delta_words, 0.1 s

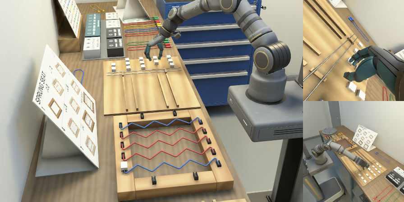R 1 677 1543, 0 100 0, -99 0 -13, 30, tips 13 18 104, 20 61 106, 6 61 106. Base. Camera 743, -1 51 86, 100 2 0

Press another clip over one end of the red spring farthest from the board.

R right 6 down 12 away 45 tipaway 0 open 1t500500500i500500500m500499499 B500500500
